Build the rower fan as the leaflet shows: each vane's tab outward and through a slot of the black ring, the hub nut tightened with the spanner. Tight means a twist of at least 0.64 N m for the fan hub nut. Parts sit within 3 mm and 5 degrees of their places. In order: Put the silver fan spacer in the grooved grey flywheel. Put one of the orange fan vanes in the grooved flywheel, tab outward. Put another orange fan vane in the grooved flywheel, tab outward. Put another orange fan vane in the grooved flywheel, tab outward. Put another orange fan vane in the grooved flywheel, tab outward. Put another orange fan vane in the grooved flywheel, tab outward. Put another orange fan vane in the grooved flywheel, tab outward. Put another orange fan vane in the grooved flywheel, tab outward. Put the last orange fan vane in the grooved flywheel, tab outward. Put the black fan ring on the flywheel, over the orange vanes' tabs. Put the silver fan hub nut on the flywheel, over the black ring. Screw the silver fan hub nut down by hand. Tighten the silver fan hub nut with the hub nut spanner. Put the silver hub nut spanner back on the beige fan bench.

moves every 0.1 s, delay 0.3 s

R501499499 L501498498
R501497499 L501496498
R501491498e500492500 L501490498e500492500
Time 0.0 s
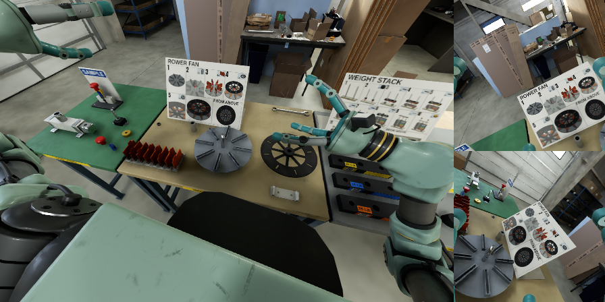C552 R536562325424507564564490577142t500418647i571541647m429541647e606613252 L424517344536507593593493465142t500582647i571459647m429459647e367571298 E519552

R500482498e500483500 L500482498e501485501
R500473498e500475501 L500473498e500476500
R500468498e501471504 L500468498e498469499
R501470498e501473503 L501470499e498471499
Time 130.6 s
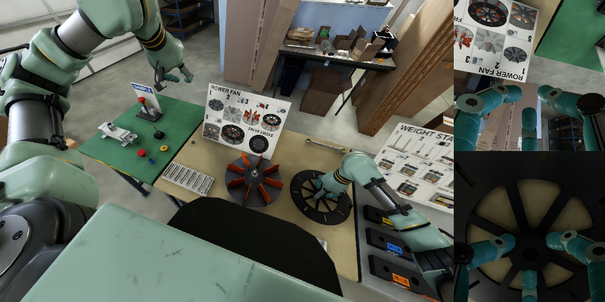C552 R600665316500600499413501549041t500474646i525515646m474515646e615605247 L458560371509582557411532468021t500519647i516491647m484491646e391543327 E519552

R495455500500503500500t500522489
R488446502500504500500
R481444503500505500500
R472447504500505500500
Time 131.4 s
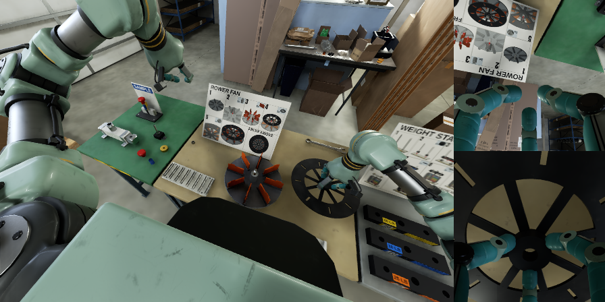C552 R592639317501600500417500555040t500475646i524514646m474515646e622591252 L458560371509582557411532468021t500519647i516491647m484491646e391543327 E519552

R444481509500505500500
R443486509500505500500i473482484e473490541
R442490509500505501500e469496539
R442493510500505501500
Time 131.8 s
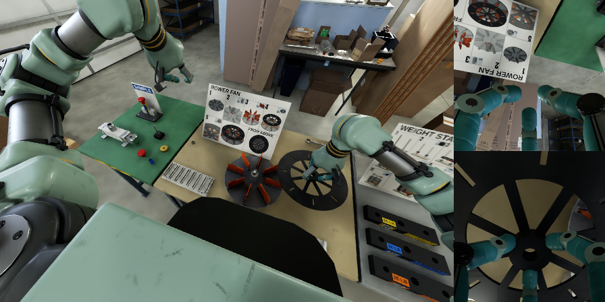C552 R574629320501600500420500561040t500475646i524514646m474515646e618583265 L458560371509582557411532468021t500519647i516491647m484491646e391543327 E519552

R442494510500505501500
R442495510500505500500
R442497509500505500500e457498533
R446501508501505500500
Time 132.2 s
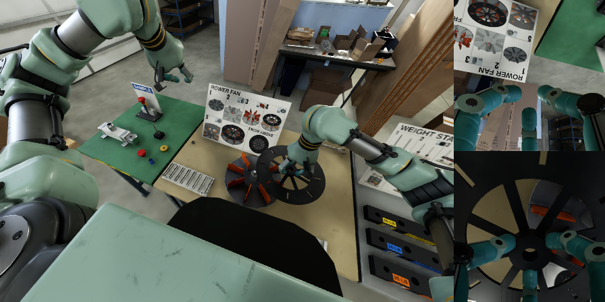C552 R552625324500600500425500566040t500475646i524514646m475516646e608579279 L458560371509582557411532468021t500519647i516491647m484491646e391543327 E519552

R452506507501505501500
R465510505
R480513502500502501500
R493511500500501500500
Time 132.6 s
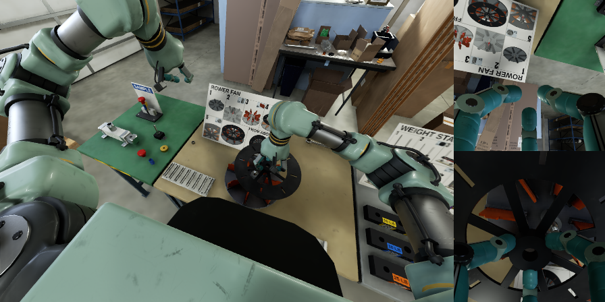C552 R532626328501600500429501570040t500475646i524514646m475516646e593578292 L458560371509582557411532468021t500519647i516491647m484491646e391543326 E519552

R500506499
hold
hold
hold
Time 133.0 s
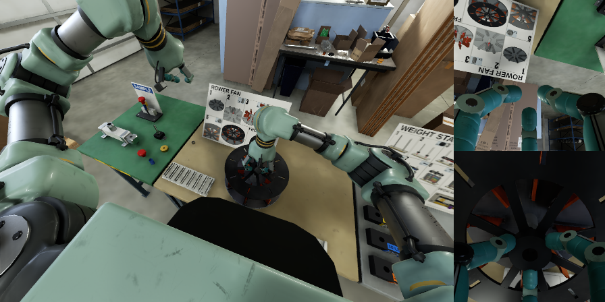C552 R524631329501600500431501572040t500475646i524514646m475516646e585581295 L458560371509582557411532468021t500519647i516491647m484491646e391543327 E519552

hold
Ri473481484m527482484
hold
R502498498
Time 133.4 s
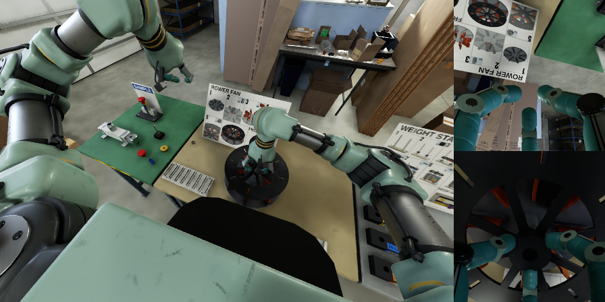C552 R524631329500600500431501572040t500475646i524514646m475516646e585581295 L458560371509582557411532468021t500519647i516491647m484491646e391543327 E519552

hold
hold
hold
hold
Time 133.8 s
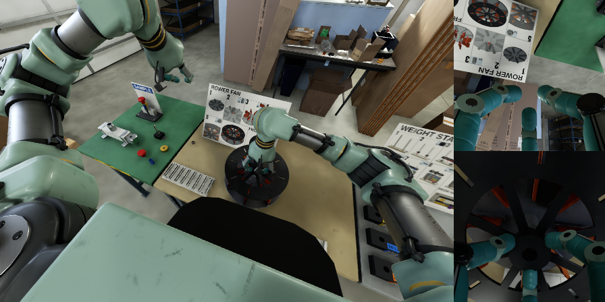C552 R525631329500600500431500572040t500474646i525513646m475515646e585581295 L458560371509582557411532468021t500519647i516491647m484491646e391543326 E519552

R500498499500501500500
R500500500499502500500
R500502500i473482484m526482485
R500504499
R500504498
R500504498e498510497
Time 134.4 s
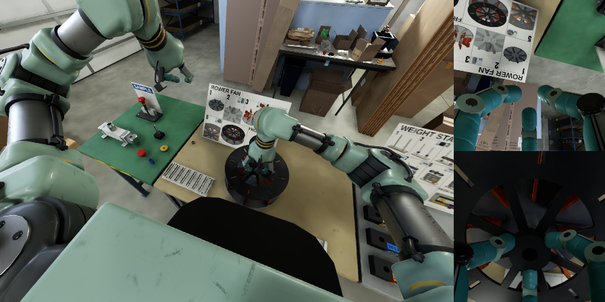C552 R524632330500600499432501574040t500474646i525513646m475515646e585581295 L458560371509582557411532468021t500519647i516491647m484491646e391543327 E519552

R501504498
R501505499
R501505499
R500505499
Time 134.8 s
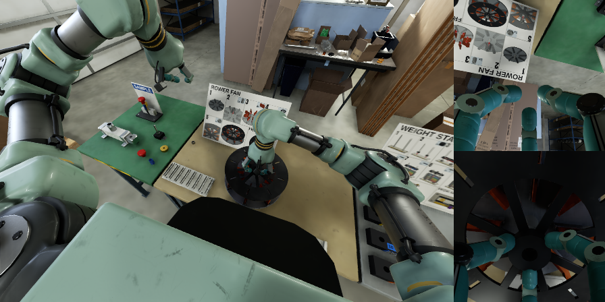C552 R524634329500600499432501574040t500474646i525513646m475515646e584583295 L458560371509582557411532468021t500519647i516491647m484491646e391543326 E519552

R500504498
R500504498
R501503498
R501503499
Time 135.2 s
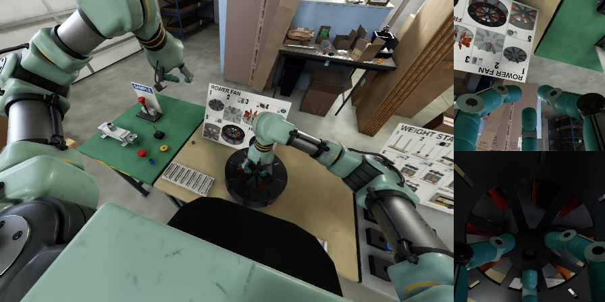C552 R524636330500600499432501574040t500474646i525513646m475515646e584586294 L458560371509582557411532468021t500519647i516491647m484491646e391543326 E519552

R501503499
R500503499
R500502498t501523489m525481486
R500502498
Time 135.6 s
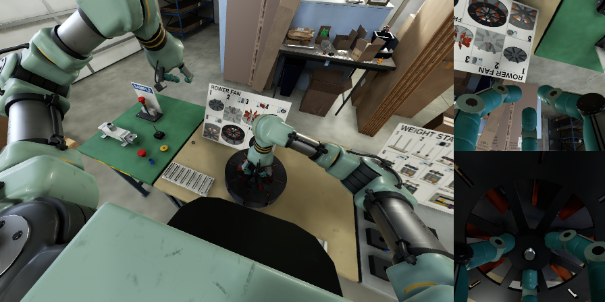C552 R524638330501600499432501574040t500474646i525513646m475515646e583587293 L458560371509582557411532468021t500519647i516491647m484491646e391543327 E519552

R501502498
R501501499
hold
hold
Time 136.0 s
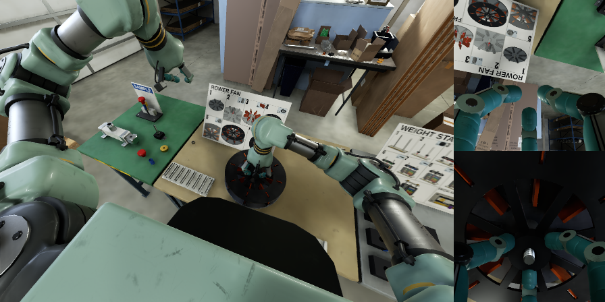C552 R524640330501600499432501574040t500474646i524513646m474515646e583589293 L458560371509582557411532468021t500519647i516491647m484491646e391543326 E519552

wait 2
R500497498
R500497498501499500500
hold
R501497499500499500500
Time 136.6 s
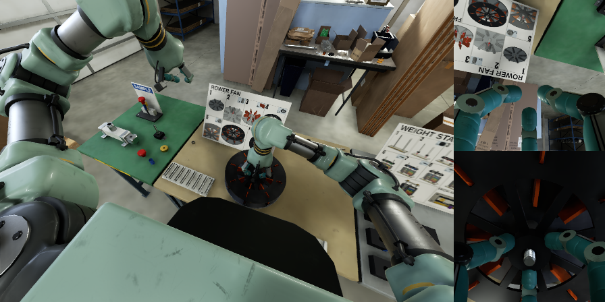C552 R524640330501600499432501574040t500474646i524513646m474514646e583589292 L458560371509582557411532468021t500519647i516491647m484491646e391543327 E519552

hold
R501498499
R500500498
hold
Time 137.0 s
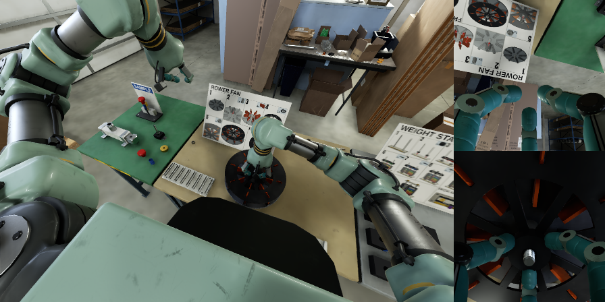C552 R524640329501600499432501573040t500474646i524513646m474514646e583589292 L458560371509582557411532468021t500519647i516491647m484491646e391543327 E519552

hold
hold
Lt500503501i503498501m497498502
Rt501523488i474481484m525482486 Lt500518505i516491505m484491505
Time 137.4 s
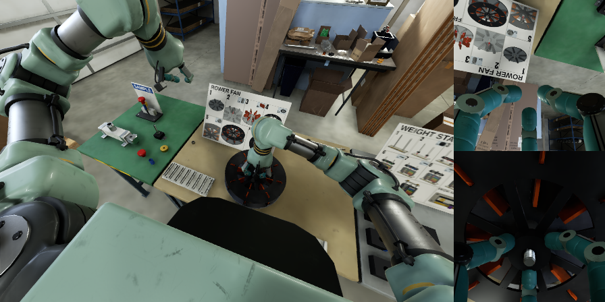C552 R524640330501600499431501573040t500474646i524513646m474514646e583589292 L458560371509582557411532468021t500519647i516491647m484491646e391543327 E519552

Lt500537505i536480505m464480505
Lt500553500i547473500m453473500
Lt500543496i541476495m459476495
Lt500527495
Rt501524489m524483487 Lt500513496
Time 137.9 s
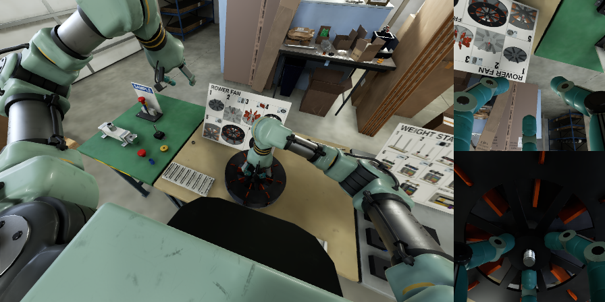C552 R524640330501600499431501573040t500474646i524513646m474514646e583589292 L458560371509582557411532468072t500544652i538478652m463478652e391543327 E519552

hold
Lm498499500
hold
Lt500499500
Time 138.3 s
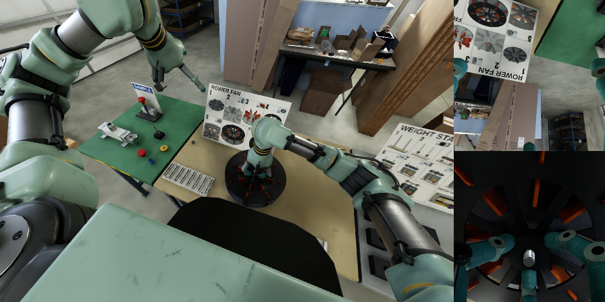C552 R524640330501600499431501573040t500474646i524513646m474514646e583589292 L458560371509582557411532468142t500581647i570459647m430459647e391543327 E519552

R501499499t500512495i486490494m513491495 L500505500499500500500t500496501i497502501m503502501
Rt500499500i499500500m501500500 L498516502497500501500t500488504i486508505m514509505
R501498499t500498500i501501500m499501500 L496532507494499501500t500492500i494504500m506504500
Rt500498500i502501500m498501500 L494545511492499502500t500493500i497502500m503502500
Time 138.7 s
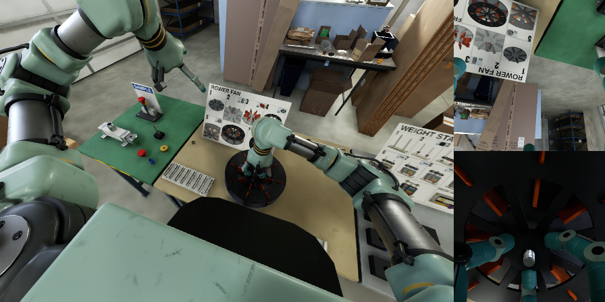C552 R524640330501600499431501573040t500474646i524513646m474514646e583589292 L458560371509582557411532468142t500582646i571459647m429459647e391543327 E519552

R501492499t500497500i503501500m497501500 L493555513490499501500t500497500i495503501m504502501
R501482498501500500500t500492500i507504500m493504500 L493558514489499502500t500502499i502499498m498499498
R507468497503501499500t500492500i507504500e510479505 L493559514489499502500t500495499i494503498m506503498e504535500
R516457496506502499500i505504500m497502500 L493558514489499502500t500491499i495503498e506535501
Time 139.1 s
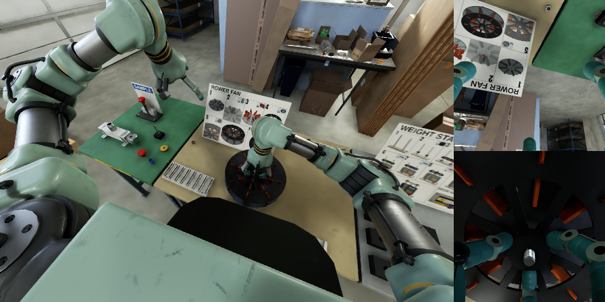C552 R524640330501600499431501573045t500471646i527515646m472516646e583589293 L456573374508586550411528465130t500572648i563464648m437464648e391549327 E519552

R527452495508504498500m499501500 L492558513490499501500t500489499i492504499m507504499
R535452493509504498500 L492558514490498501500t500492499i491505499m509505499
R540454492509504498500 L492559514490498502500t500494500i490506500m510506500
R542456492508504498500e537467483 L493559514489499502500t500495500i490506500m510506500
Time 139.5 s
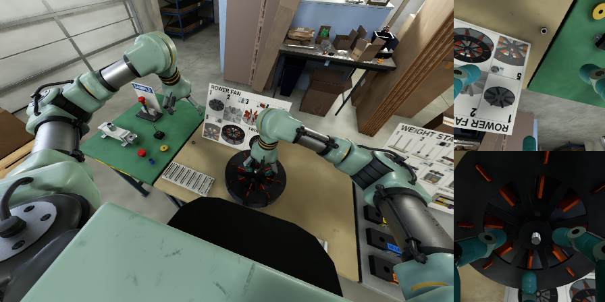C552 R529626329502600505433497574060t500462646i533519646m467519646e590578293 L453599380505593535411520459114t500564647i556468647m443467647e392564326 E519552

R544458493508505497500e535472480 L492559514490499502500t500494500i489506500m511506500
R545460492508505497500e532473478 L492558514490499501500t500494500i490506499m510506500
R546461492509504497500 L492559514490498501500t500493500i490506494m510506496
R547462492509504497500 L493559513490499501500t500492500i490506490m510506491
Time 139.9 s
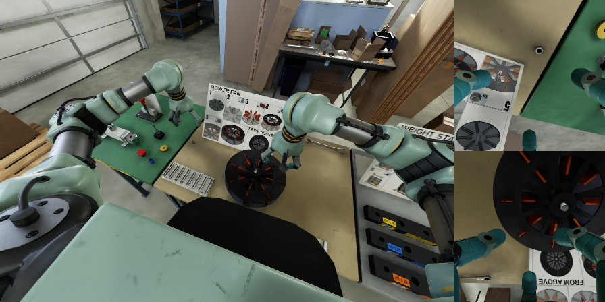C552 R542612327505599515437491577061t500462646i533519646m467519646e600568290 L450619385503597523411513456094t500558647i546474647m453473647e394572326 E519552

R547463492508504497500 L494556512490499501500t500492500i489506488m511506487
R548463491508505497500 L494551511491499501500t500488494i490506491m510506490
R548464491508505496500e526484467 L496542508493499501500t500488490i490506495m510506494
R548463491509505496500e524489466 L498532504496499501500t500488488i497502498m505503498
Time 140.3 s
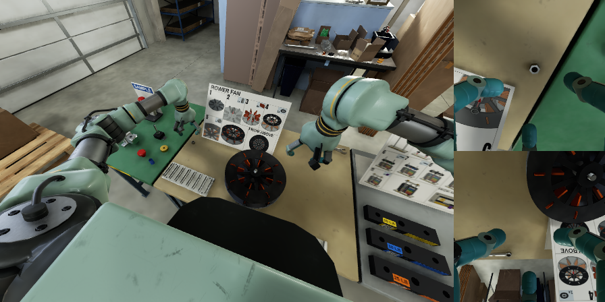C552 R562596325510596527441484579061t500462646i533519646m467519646e616555277 L447644391501600508412505453064t500548647i531482637m468482639e405584328 E519552

R547463492509504496500 L500519501498500501500t500489491i496502499m504502499
R547463492509504496500 Lt500491495i498501500m503502500
R547464492508504496500 L500501498t500493498
R547464492508505496500 Lt500495499m502501500
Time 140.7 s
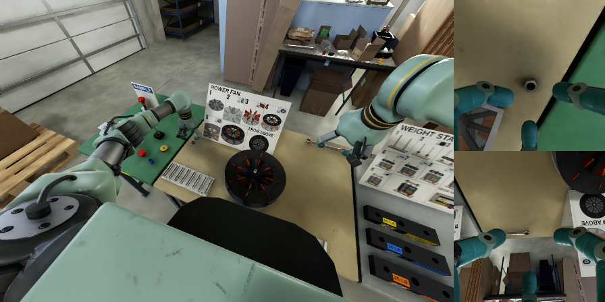C552 R577585323515592536445478580061t500462646i533519646m467519646e623551267 L445657393500600500413500452043t500534636i523487633m476486633e412588330 E519552

R545464492508505496500 Lt500504502i495503498m505503497
R542466493508504496500e510499474 Lt500506501i499500500m501500500
R536471494506503496500e507502481 Lt500498500
R528478495505503497500 Li502499501m498499501
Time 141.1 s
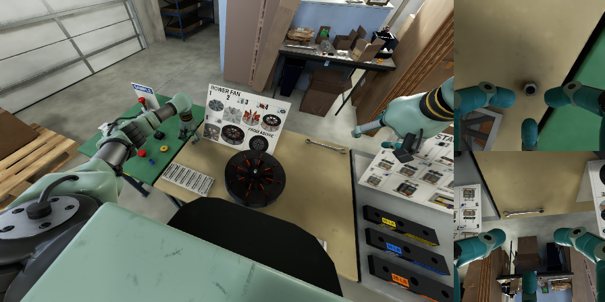C552 R595572321522587544448472581061t500462646i533519646m467519646e631547253 L445659393500600500412500452034t500525633i521488633m479488633e414589330 E519552

R518484496
hold
hold
R499499499
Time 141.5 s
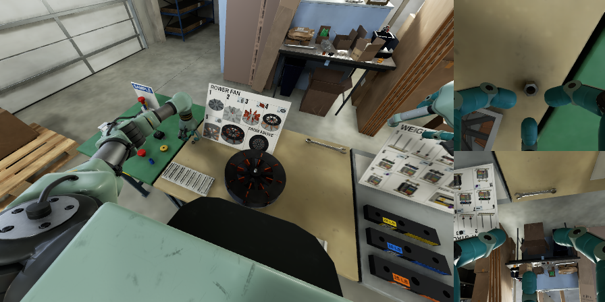C552 R608561319527582550450468580061t500462646i533519646m467519646e634545245 L445658393500600500412500452032t500525633i520488632m480488633e413589330 E519552

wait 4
R498499499 L500498499
hold
L501498499
hold
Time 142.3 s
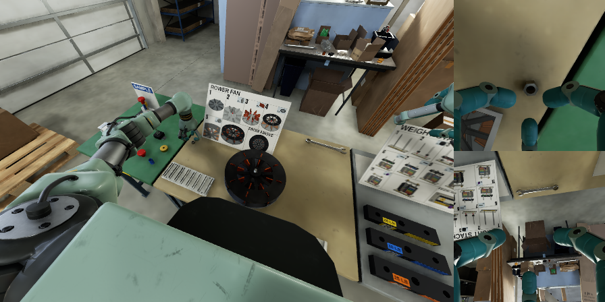C552 R609560319528582550450468580061t500462646i533519646m467519646e634545243 L445658393500600500412500452032t500524633i521488633m479488633e413589330 E519552

hold
hold
L499507499500498500500
L498516500500496500500
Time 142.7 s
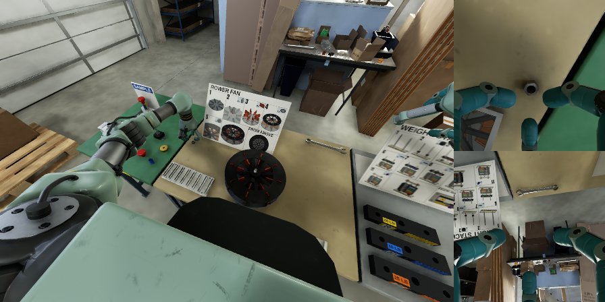C552 R609560319528582550450468580061t500462646i533519646m467519646e634545243 L445658393500600500412500452032t500524633i521488633m479488633e414589331 E519552

L497523501500495500500
L498522501500495499500
L498518500
L499513499
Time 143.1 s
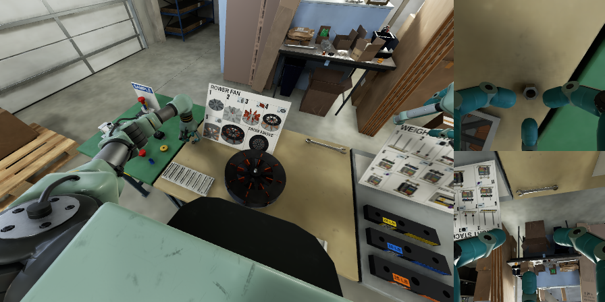C552 R609560319528582550450468580061t500462646i533519646m467519646e634545244 L445662394500600500414500449032t500524633i521488633m479488633e415590331 E519552

L499507499
hold
L500499499
Lt500496500i496502500m504502500
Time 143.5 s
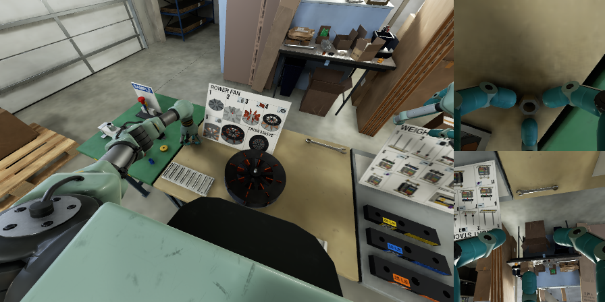C552 R609560319528582550450468580061t500462646i533519646m467519646e634545243 L445669394501600499416500446032t500524633i521488633m479488633e418593330 E519552

Lt500495500
Li496503500m504502500
Lt500496500i496503500m504502500
Lt500496500i496503500m504502500
Li495502500m504502500
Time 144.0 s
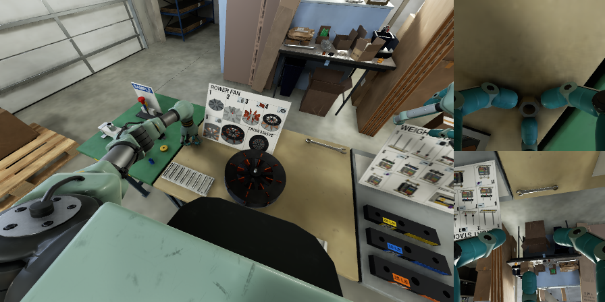C552 R609560319528582550450468580061t500462646i533519646m467519646e634544243 L445669394501600500416500446027t500521633i518489633m482489633e419594330 E519552

Lt500496500i495502500m504503500
Lt500500499i499500499m501501499
Lt500498498i496502497m504502497
Lt500496496i493504494m507504495
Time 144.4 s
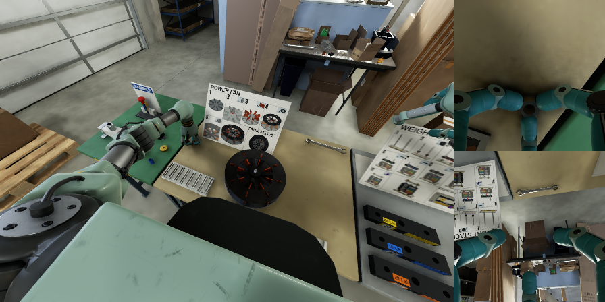C552 R609560319528582550450468580061t500462646i533519646m467519646e634545243 L445669394501600500416500446017t500517633i514492633m486492633e419594330 E519552

L500497498t500494496i492505494m508504494
L500490498500499500500t500496497i494504496m506503496
L501481497500498500500t500496498
L509470492500493500500
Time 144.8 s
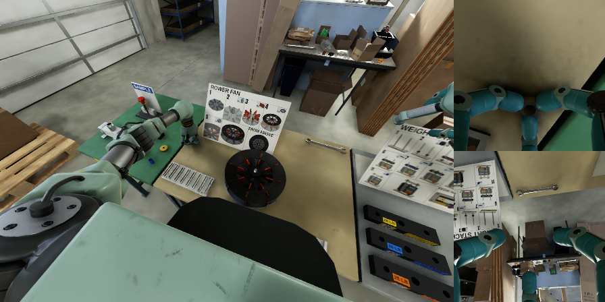C552 R609560319528582550450468580061t500462646i533519646m467519646e634545244 L445669394500600500416500446015t500516632i513492632m487492632e419593330 E519552

L519463483500489500500
L529462474500485500500
L536465469500484500500i493504496m506504496
L541470465499483500500t500495497
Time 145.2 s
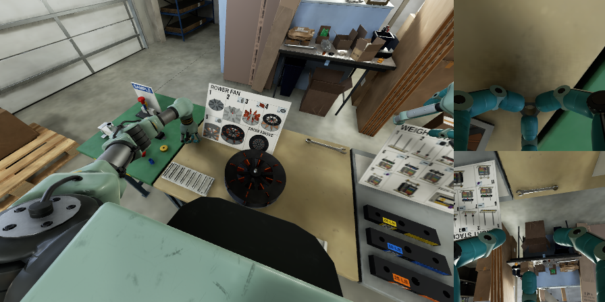C552 R609560319528582550450468580061t500462646i533519646m467519646e634545243 L446664393500600500418500443015t500516632i513493632m487493632e416592330 E519552

L544473464499483500500
L545476463499483500500
L545478463500483500500
L545480462499482500500
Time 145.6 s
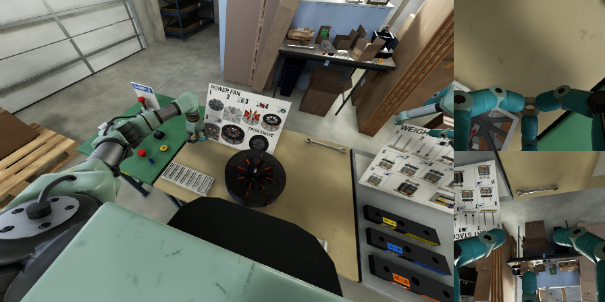C552 R609560319528582550450468580061t500462646i533519646m467519646e634545244 L460650382500600500432500427014t500516632i513493632m487493632e411587330 E519552

L545480462499482500500
L546481461499482499500
L545482461500483499500
L545483461500483500500e532491511
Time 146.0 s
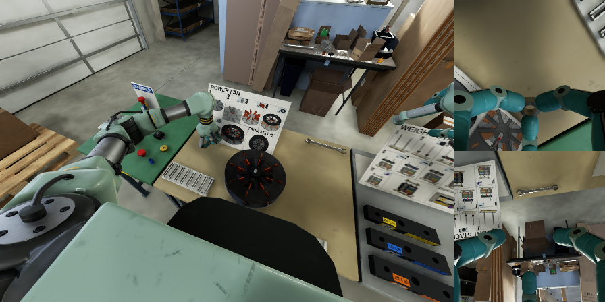C552 R609560319528582550450468580061t500462646i533519646m467519646e634545244 L474643370500600501447500415014t500516632i513493632m487493632e414585333 E519552

L545483462500483500500e537491511
L546483462499483500500
L546485462499482500500
L546486461499482499500
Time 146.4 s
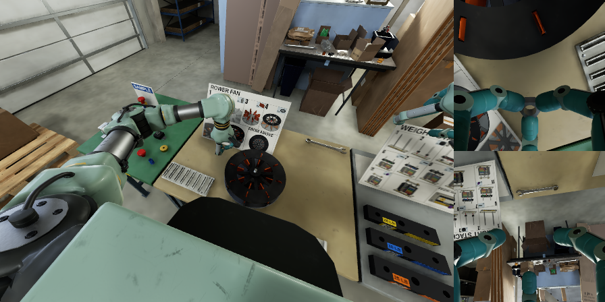C552 R609560319528582550450468580061t500462646i533519646m467519646e634545244 L491637356500600501467501405014t500516632i513493632m487493632e423581337 E519552

L545488461500483499500e547489505
L541492464500484499500e544492502
L536497469500486500500e541497499
L524505479500490500500
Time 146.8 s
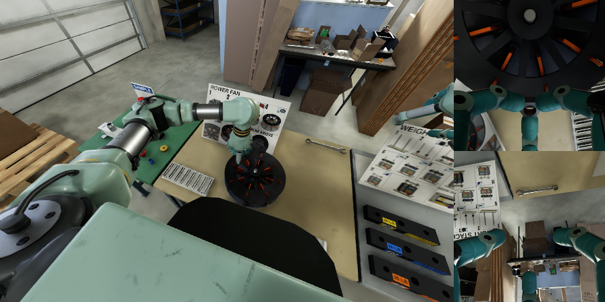C552 R609560319528582550450468580061t500462646i533519646m467519646e634545244 L509632342500600500489500401014t500516632i513493632m487493632e438575341 E519552

L512511488500495500500
L502510495
L499504499500499499500
hold
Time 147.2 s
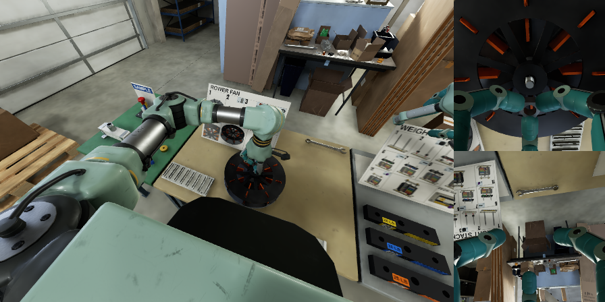C552 R609560319528582550450468580061t500462646i533519646m467519646e633545244 L523631331500600500507500400014t500516632i513493632m487493632e453573341 E519552

hold
hold
hold
hold
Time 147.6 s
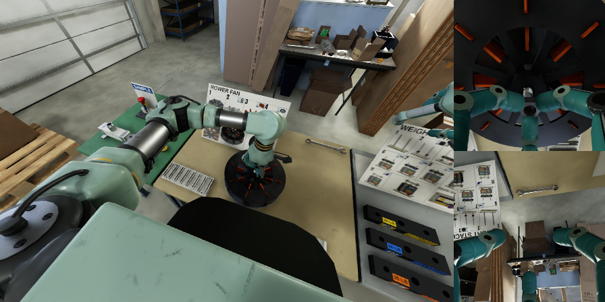C552 R608560319528582550450468580061t500462646i533519646m467519646e634545244 L524634330500600500509500400014t500516632i513493632m487493632e454575341 E519552

L498499499
hold
hold
L498499500
hold
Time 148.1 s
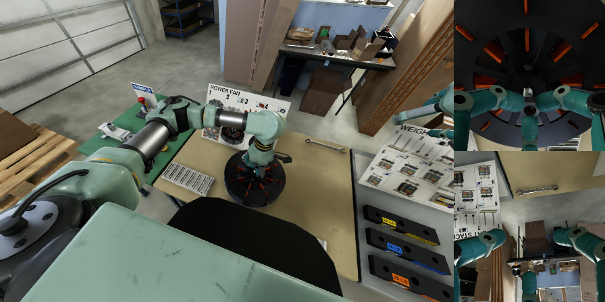C552 R608560319528582550450468580061t500462646i533519646m467519646e633545244 L524634330500600500509500400014t500516632i513493632m487493632e454575341 E519552

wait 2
L499500499
L499502500
L499504501
L499504501
L499504500500500500500
